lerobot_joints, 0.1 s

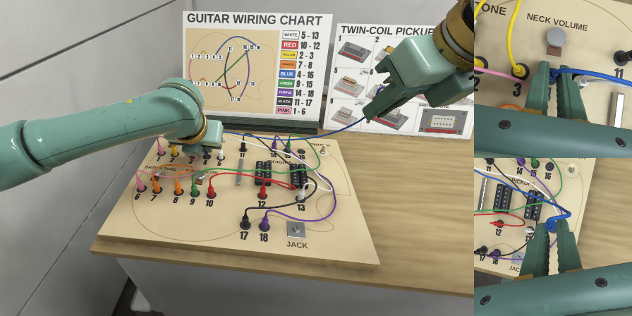R joints 140 56 -102 119 -111 92 -160, 505 -213 232, 48 14 -87, 29 -96 1, 10. L joints 93 26 -81 96 80 -93 90, 634 78 56, 57 -9 -82, -15 -99 0, 10. Torso joints 245. Base. Head 0 41. Camera 191 0 407, 75 0 -66, 0 -100 0
{"right_j1.pos": 140.1, "right_j2.pos": 56.0, "right_j3.pos": -101.6, "right_j4.pos": 119.5, "right_j5.pos": -111.0, "right_j6.pos": 91.7, "right_j7.pos": -160.1, "right_grip.pos": 9, "left_j1.pos": 93.1, "left_j2.pos": 26.0, "left_j3.pos": -81.3, "left_j4.pos": 95.6, "left_j5.pos": 80.1, "left_j6.pos": -93.3, "left_j7.pos": 89.6, "left_grip.pos": 9, "t1.pos": 245.4, "forward.pos": 0.0, "left.pos": 0.0, "turn_left.pos": 0.0, "pan.pos": 0.1, "tilt.pos": 41.1}

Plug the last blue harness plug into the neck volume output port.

{"right_j1.pos": 140.1, "right_j2.pos": 56.0, "right_j3.pos": -101.5, "right_j4.pos": 119.5, "right_j5.pos": -111.0, "right_j6.pos": 91.8, "right_j7.pos": -160.1, "right_grip.pos": 0, "left_j1.pos": 92.8, "left_j2.pos": 26.0, "left_j3.pos": -81.3, "left_j4.pos": 95.5, "left_j5.pos": 79.6, "left_j6.pos": -93.0, "left_j7.pos": 89.4, "left_grip.pos": 0, "t1.pos": 245.4, "forward.pos": 0.0, "left.pos": 0.0, "turn_left.pos": 0.0, "pan.pos": 0.0, "tilt.pos": 41.0}
